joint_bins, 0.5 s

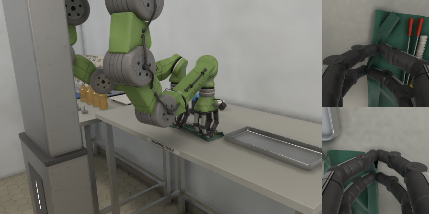R joints -13 -12 35 90 120 148 -47, 429 -116 914, -1 0 -100, -100 0 1, 0, tips 19 -3 148, 18 7 148, -18 7 148, -18 -7 147. L joints -22 -21 62 62 134 129 -24, 436 54 910, 0 0 -100, 100 0 0, 0, tips 18 10 147, 18 -3 144, -18 -18 148, -18 -4 142. Torso joints 803. Base. Camera -350 -847 1321, 59 76 -27, 78 -62 -4

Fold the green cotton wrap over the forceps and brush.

126 118 125 139 131 124 133 0 128 128 128 128 128 128 128 128 128 128 128 128 126 118 128 137 129 126 132 0 128 128 128 128 128 128 128 128 128 128 128 128 128 128 128 128
